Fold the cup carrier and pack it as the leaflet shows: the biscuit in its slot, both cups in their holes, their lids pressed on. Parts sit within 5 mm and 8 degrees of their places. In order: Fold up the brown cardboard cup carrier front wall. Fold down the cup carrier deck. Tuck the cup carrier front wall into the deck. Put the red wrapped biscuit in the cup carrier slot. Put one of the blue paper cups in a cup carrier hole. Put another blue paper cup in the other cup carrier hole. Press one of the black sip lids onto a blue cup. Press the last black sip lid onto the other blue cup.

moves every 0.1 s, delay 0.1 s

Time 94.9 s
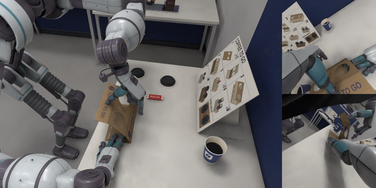C544 R472690343517597518516479596036t572628592i538678619m506690627e357652334 L481651389468595503406467511085t522514651i522373653m508445592e489592504

Ri500492508m501489511 L483525509500500495500
Ri500492508m501495504 L488523505499500491500t500499499
Rm501497502 L493520502499500488500t500498500
Ri501496504m501498501 L498516499499500485500t500497500e498495493
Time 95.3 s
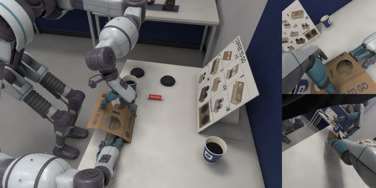C544 R472689343518597519516478596032t572628592i538675622m506686630e357653334 L474660392475597502404475511085t522515651i522373653m508445592e490596506

Ri501496503m501498500 L503514498499500484500t500491504i500502501
Ri501496503 L506512499498500484500e497504493
Ri501496503m501496501 L506511500498500485500t500491503i500503501e497517496
L504508500499500488500e497519497
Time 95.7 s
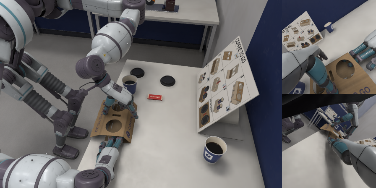C544 R472690343517597519517479596036t572628592i538678617m506690625e357652334 L476666392499600499401499512080t521510653i522375654m508445592e489596503

Ri500494507 L503506500500500492500e497516497
Ri499493509m501493505 Lt501494501
Ri498492510m501493506
Ri498493509
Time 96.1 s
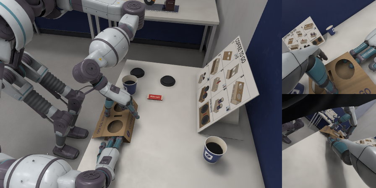C544 R472691342516597519517478596038t572628592i539680615m507692621e357652334 L477667392507600499401508512079t520510653i522376655m508445592e488602503

Ri498491510m501492508 Lt502493502
Ri497490511m501492509 Lt502495502i499499500
Ri497489512 L501499500500500500500t503499501i500496499
Ri497489512m501491510 L501494500500500502500t503501500i500495498
Ri497489512 L500488500500501506500
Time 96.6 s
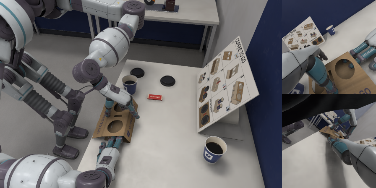C544 R472691343515597520516478596037t572628592i539679617m506691623e358652335 L477667392507600499401507512078t521509653i521376654m508445592e488602503

Ri497489512m501491510 L499482500501501509500t502502500i500497499
Rm500491510 L498475500501501511500
Ri497490510m500491510 L496471500502501512500t501503499e503489505
L494470500502501512500t499502499e502488502
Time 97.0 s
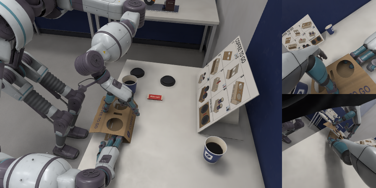C544 R472690343517597519516479596034t572628592i538677620m506688627e357652334 L476660393496600500401496513084t523512653i521370653m508445592e489601505

Rm501493508 L493472499502500510500e501490500
Rm502494507 L494480499501500507500e501494499
Ri498492508m502495506 L496488499501500505500
Rm502495505 L499495500
